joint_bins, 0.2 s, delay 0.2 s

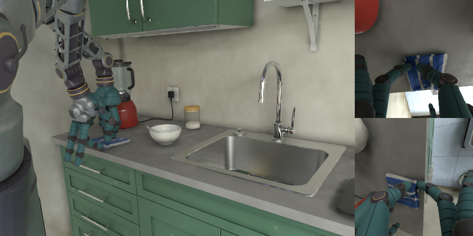R joints -42 72 7 79 -57 42 -90, 655 380 952, 35 0 -94, -94 4 -35, 16, tips 0 -23 232, 37 158 212, 0 21 235, -37 161 209. L joints 22 51 2 74 -27 51 78, 772 478 947, 1 1 -100, -14 -99 -1, 14, tips 0 23 231, 37 -156 214, 0 -19 234, -37 -158 212. Torso joints 197. Camera -82 -665 1332, 75 62 -23, 63 -78 -4

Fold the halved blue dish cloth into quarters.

127 121 130 133 130 131 128 20 128 128 128 128 128 128 128 128 128 128 127 130 129 121 133 132 125 133 131 29 128 131 129 128 128 128 128 124 128 128 126 126 129
